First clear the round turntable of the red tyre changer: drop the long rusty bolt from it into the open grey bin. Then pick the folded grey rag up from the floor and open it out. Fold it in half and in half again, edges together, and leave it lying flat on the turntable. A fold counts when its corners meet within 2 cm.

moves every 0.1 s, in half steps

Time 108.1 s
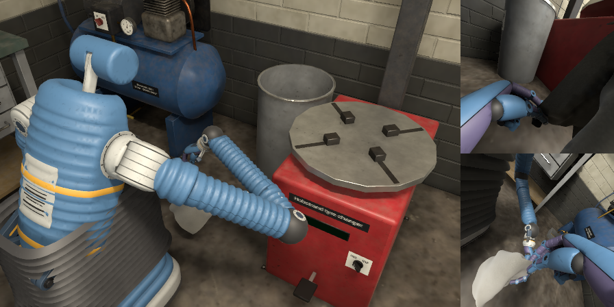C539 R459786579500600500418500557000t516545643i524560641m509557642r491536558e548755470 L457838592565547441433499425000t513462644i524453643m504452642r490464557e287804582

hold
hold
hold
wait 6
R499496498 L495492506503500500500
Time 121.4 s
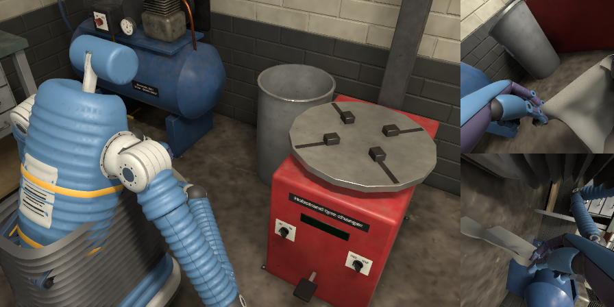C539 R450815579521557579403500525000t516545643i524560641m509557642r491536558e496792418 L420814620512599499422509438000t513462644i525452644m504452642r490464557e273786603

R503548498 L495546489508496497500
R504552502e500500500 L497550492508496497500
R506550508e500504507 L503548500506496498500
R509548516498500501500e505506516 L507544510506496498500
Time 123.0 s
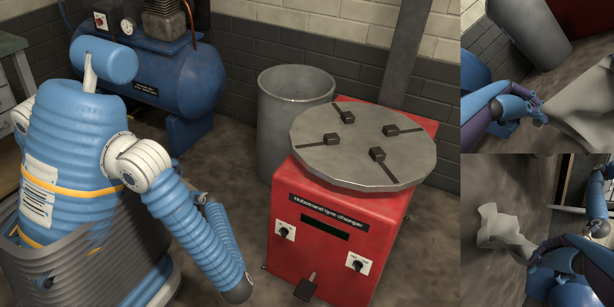C539 R464853602519565574403500525000t516544643i524560641m509557642r491536558e503798443 L429852640520597511430522432000t513462644i525453644m504452641r490464557e281798592

R519536540494500502500 L514540537
R518534541494500502500 L514540537503498498500
R518534541494500502500 L516540535505496496500
R519536543493500500500 L514540537505496496500e531514495
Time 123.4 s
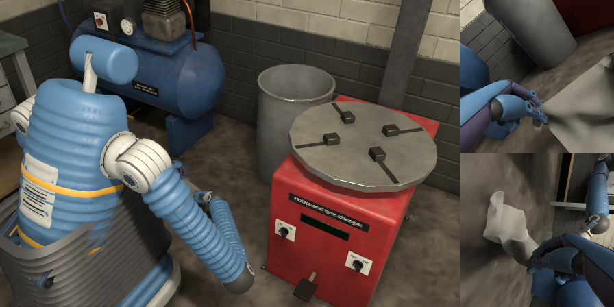C539 R468861610518568571403500525000t516544643i524560641m509557642r491536558e504799453 L433861647522597514432525431000t513462644i525453644m504452641r490464557e287801590

R520536545493500500500 L515538538505496496500e531512502
R519536543491500501500 L516536543e534512503
R521536542491500501500 L517540540503498498500e536514499
R523534545492500503500 L517536540505498496500e538514497
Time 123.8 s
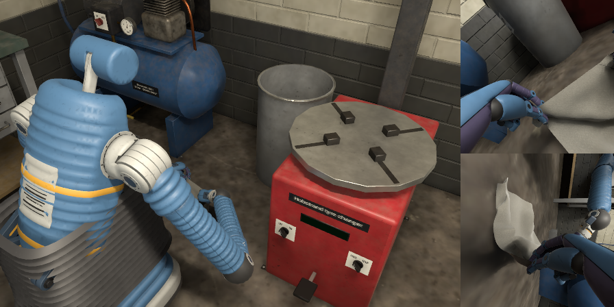C539 R472870619517572567403500525000t516544643i524560641m509557642r491536558e504800465 L436870656523596516434528430000t513462644i525453644m504452641r490464557e294803591

R525536544494500502500 L516538535505496496500e537514493
R521538542491500501500 L515538531503496498500
R521538542490500500500 L515536534503498498500
R519538543485500503500 L516536535505498496500
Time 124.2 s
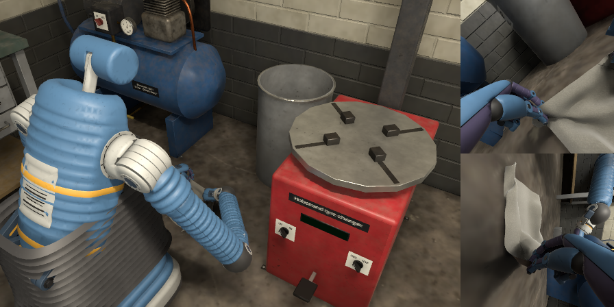C539 R477879628516576563403500525000t516544643i524560641m509557642r491536558e503801477 L440879663525595519436531430000t513462644i525453644m504453641r490464557e302806590

R519536540481500504500 L514536537505498496500
R517530537481500504500 L515532531
R512524531484500505500 L513526525503500498500
R511518522487500502500 L510520517
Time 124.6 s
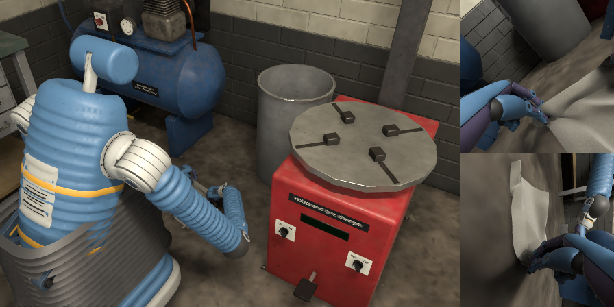C539 R481886635513584553403499525000t516544643i524560641m509557642r491536558e501800491 L444886670527594521437534430000t513462644i525453644m504453641r490464557e310808589

R508512514491500501500 L508514514
R505504506 L504504512502500499500
R501500502497500500500
hold
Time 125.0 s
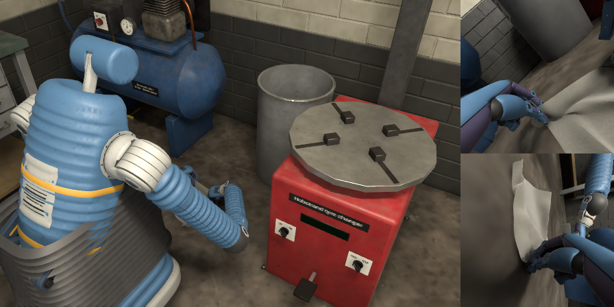C539 R482889637512586549403500525000t516544643i524560641m509557642r491536558e501800495 L445889672528594522437535430000t513462644i525453644m504453641r490464557e313808589

R500496500
hold
hold
Rt503535489i497487495m496481491r500500501
Rt500507499i498497498m497495496r500498505
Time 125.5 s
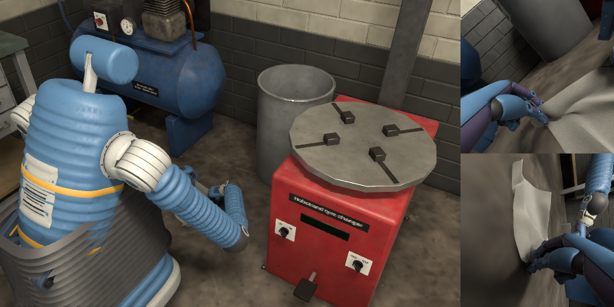C539 R482889637513587549403500525000t515544643i523560641m507557642r491536558e501800495 L445889672527594522437535430000t513462644i525453644m504453641r490464557e313808589

Rt499476502i500510501m498511500r500496508
Rt501465501i501514501m500517500r500498507
Rt500462500i501514502m500518501r500499507
Rt500481498i500507500m500509500r500499505
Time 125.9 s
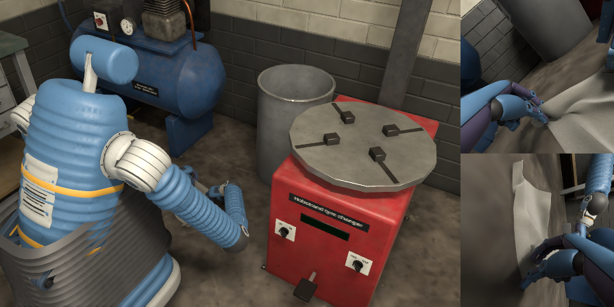C539 R482889637513587549403500525050t515509644i524574642m506574642r491532568e501800495 L445889672527594522437535430000t513462644i525453644m504453641r490464557e313808589

Rt500495499i500501500m500502500
hold
Rt500501500
hold
R502492499
R503488498
